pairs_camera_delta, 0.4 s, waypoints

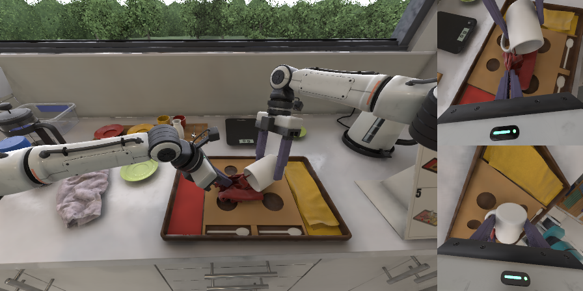R 148 73 518, -10 96 27, 43 29 -86, 75. L 24 111 535, 52 45 73, 47 57 -68, 4. Base. Head -3 39. Camera 466, 0 -78 -63

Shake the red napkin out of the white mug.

R: position x=+0 y=+14 z=+13 rotation rx=+0.6 ry=-4.3 rz=+7.7 grip=-10 | L: position x=-4 y=+1 z=-5 rotation rx=+0.6 ry=+2.1 rz=-1.8 grip=+2 | base forward=+0 left=+0 turn_left=+0.0
